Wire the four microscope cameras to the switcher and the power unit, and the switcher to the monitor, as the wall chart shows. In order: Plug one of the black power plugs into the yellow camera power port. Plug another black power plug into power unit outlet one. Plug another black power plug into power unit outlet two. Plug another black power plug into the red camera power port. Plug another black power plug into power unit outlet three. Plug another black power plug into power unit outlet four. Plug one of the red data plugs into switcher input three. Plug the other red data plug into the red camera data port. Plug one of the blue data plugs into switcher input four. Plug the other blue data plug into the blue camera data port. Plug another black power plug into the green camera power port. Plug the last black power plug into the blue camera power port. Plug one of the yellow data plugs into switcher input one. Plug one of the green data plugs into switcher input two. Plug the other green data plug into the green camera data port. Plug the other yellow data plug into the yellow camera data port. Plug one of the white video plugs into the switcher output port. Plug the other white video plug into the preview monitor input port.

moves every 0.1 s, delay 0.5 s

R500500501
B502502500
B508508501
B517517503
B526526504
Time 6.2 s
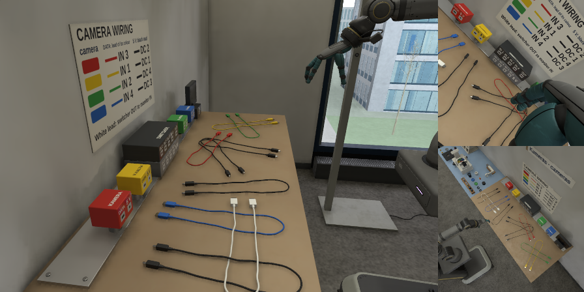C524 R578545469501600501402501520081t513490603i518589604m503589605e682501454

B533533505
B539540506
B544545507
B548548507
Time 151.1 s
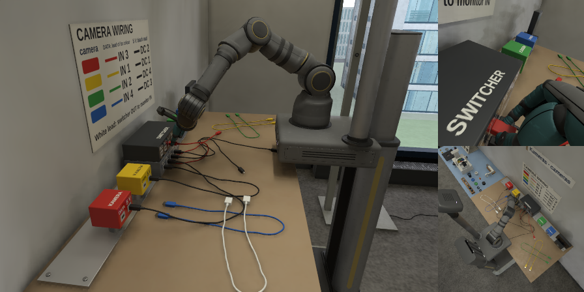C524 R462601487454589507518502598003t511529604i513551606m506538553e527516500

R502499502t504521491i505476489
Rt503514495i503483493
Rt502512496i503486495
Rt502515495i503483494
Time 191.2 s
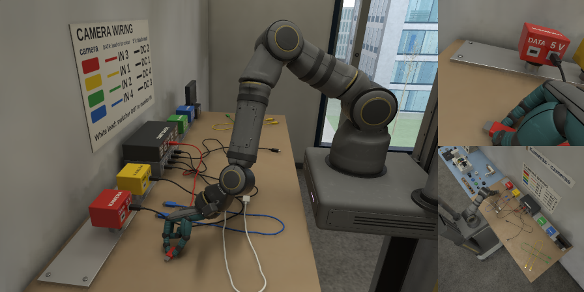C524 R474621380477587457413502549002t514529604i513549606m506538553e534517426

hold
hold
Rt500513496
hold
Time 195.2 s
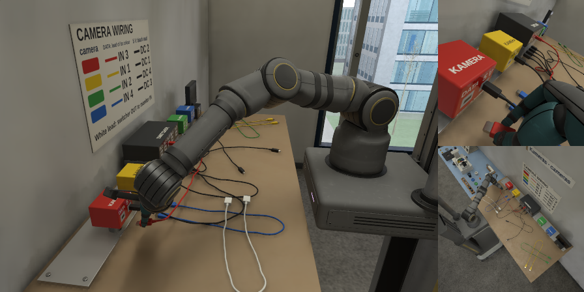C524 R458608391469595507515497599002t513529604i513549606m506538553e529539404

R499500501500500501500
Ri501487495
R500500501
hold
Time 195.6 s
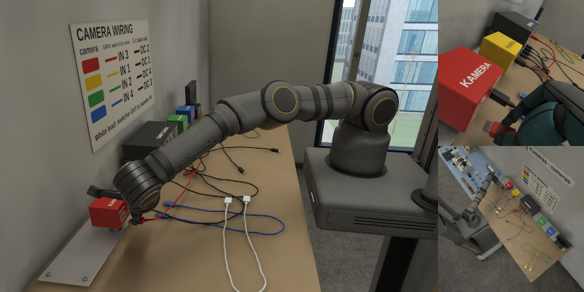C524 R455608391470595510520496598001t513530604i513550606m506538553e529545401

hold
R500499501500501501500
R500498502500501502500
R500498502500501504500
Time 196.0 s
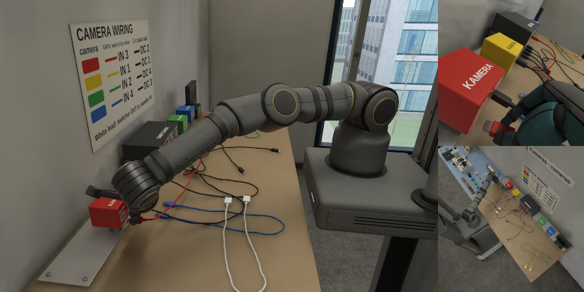C524 R454608392469595510520496598002t513530604i514550606m506538553e529546401

R500498503501502506500
R500498503501502507500
R500498503501502507500
R500497502501502507500
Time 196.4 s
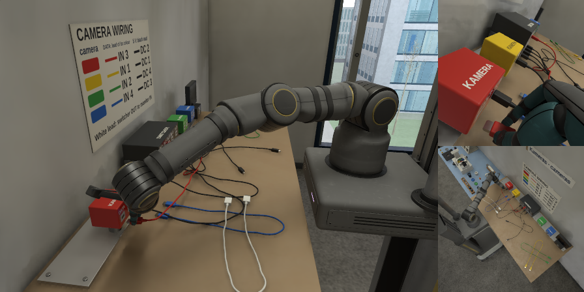C524 R454608392469595510520496598002t513530604i513550606m506538553e529546401

R500497502501502506500
R500498502501502505500
hold
R500499501500501502500
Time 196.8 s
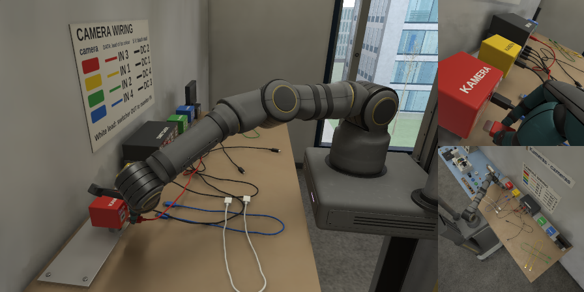C524 R454607392464592511522497597002t513530604i513550606m506538553e529543402

R500499501
hold
hold
hold
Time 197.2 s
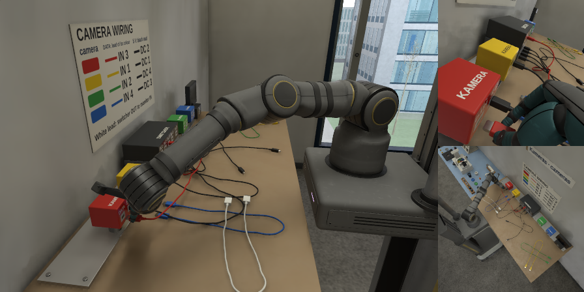C524 R454607393458590513524497597002t513530604i513550606m506538553e529542402

hold
R503499501 B502500500
R506499500 B505500500
R510500500 B509500500
R513501499 B512500500
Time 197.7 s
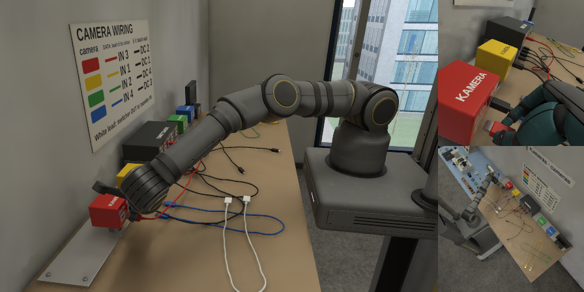C524 R453607393457589513525497597002t513530604i513550606m506538553e529541402

R515500499t502513495i502486495 B513500500
R516500499t503516494i503484494 B513500500
R516499499t503519492i503481492 B512500500
R514499499t503521491i504479491 B511500500
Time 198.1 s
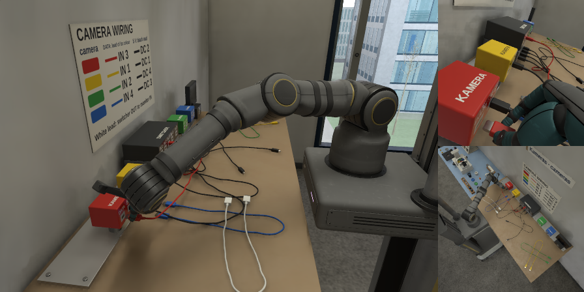C524 R453606393457589513525498597002t513530604i513550606m506538553e527540403

R511499499t504523490i501476488 B507500500
Rt506515495i496482492m500500499
Rt509510497i499487495
Ri501488496
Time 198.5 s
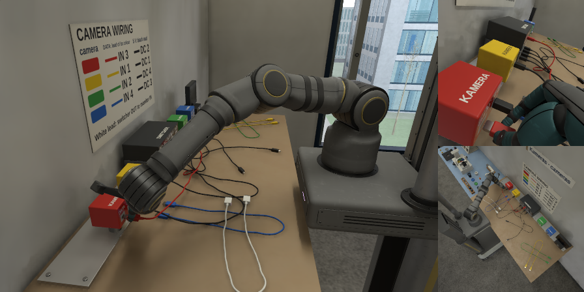C524 R453607393457589513525498597002t514530604i514550606m506538553e523535405

Rt505513495i502489496
Rt502513495
hold
Rt500511496i502487495
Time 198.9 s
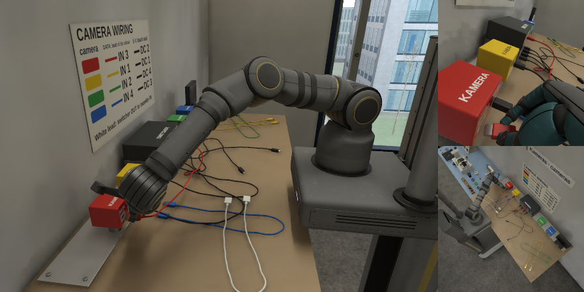C524 R453607393457589513525498597002t511530604i513549605m506538552e521533406

hold
hold
R500499501500499500500
R500499501501497499500
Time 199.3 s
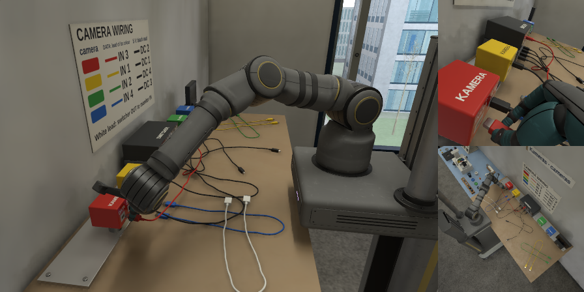C524 R454607393457589513525498597001t517530604i513550606m506538552e521533406

R500499501502495499500
R499500501503493498500
R499500501504491498500
R499501501504490498500t499511496m500500501
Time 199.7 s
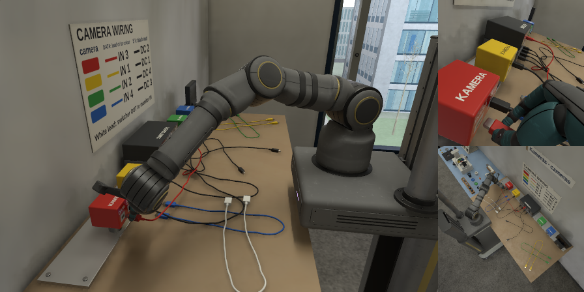C524 R454607393457589513525497597002t516530604i513550606m506538552e521533406

R499500501504491498500
R500500501503492498500
R499499501502494499500
R499499501502495499500
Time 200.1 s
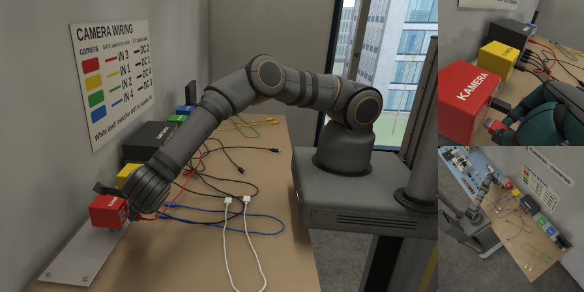C524 R453606393457589513521496598002t516530604i513550606m506538552e522533406

R500500501
hold
hold
hold
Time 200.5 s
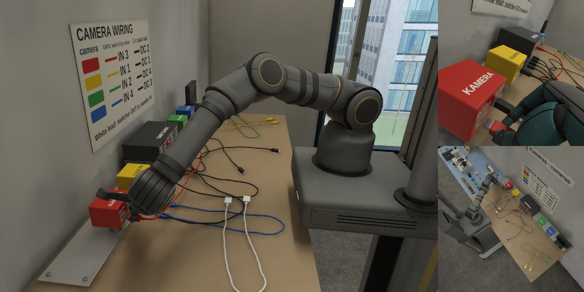C524 R453607393458590513510491599002t514530604i513550606m506538553e522531407

hold
hold
Rt500510497i502488496
Rt500509497i502489496
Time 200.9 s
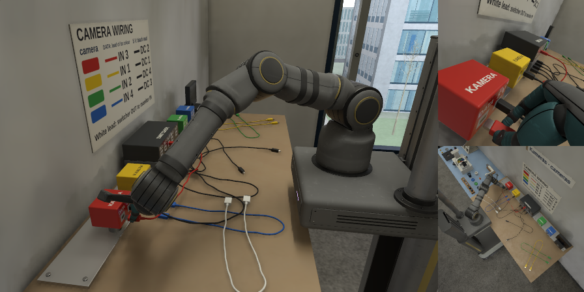C524 R453607393458590513507489599002t514530604i513550606m506538553e522531407

Rt500508498i502490497
Ri501491497
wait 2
Ri501492498
Rt500508498
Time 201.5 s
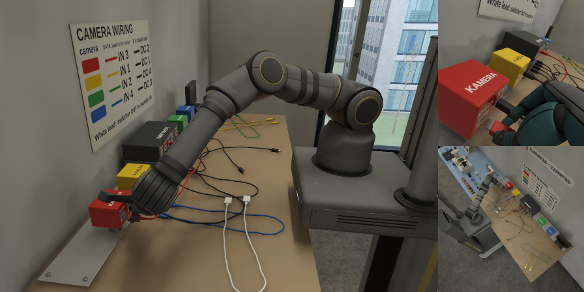C524 R453607393458590513507489599002t514529604i513550606m506538553e522531407

R500499501498501500500
R500499502496503501500m500499500
R499499502493505501500
R499499503491507501500
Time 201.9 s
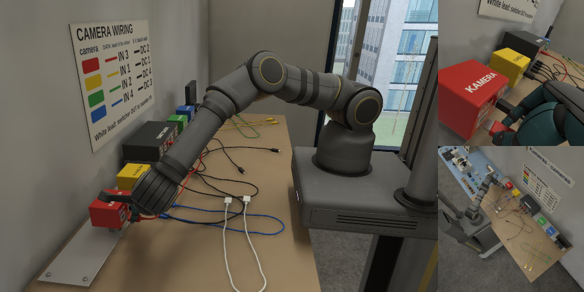C524 R453607393458590513507489599003t514529604i513550606m506538553e522531407

R499499502491507500500
R499499502492506500500
R499499502494504500500
R498499502
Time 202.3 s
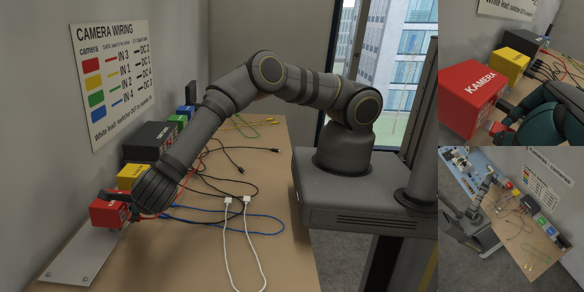C524 R453607393458590511509492599002t513529605i513550606m506538553e522530407

R498499502
R497499501
R497499501
R496499501
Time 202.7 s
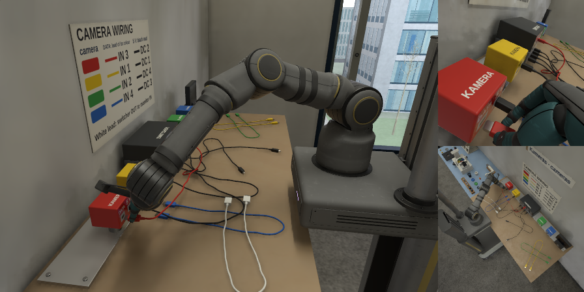C524 R453607393458591506516501599002t513529605i513550606m506537553e521530409

Rt502507497
R497500502
R497500502
Rt503508498i501491497
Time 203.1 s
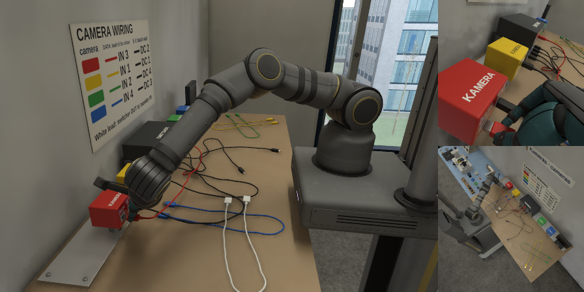C524 R452607393458591505516502599002t512529605i513550606m506537553e521530410

R498500501t504510497i502489496
Rt504511497i502488496
Rt504513496i502486495
Rt505514495i503485494
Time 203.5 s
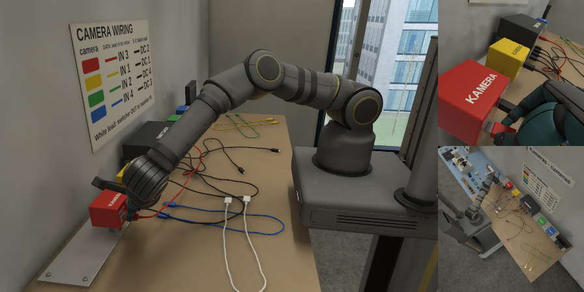C524 R451607393458591505516502599002t512529604i513550606m506537553e521531410

Rt505516494i503483493
hold
R500500501t505515495
R502499501
R503499501
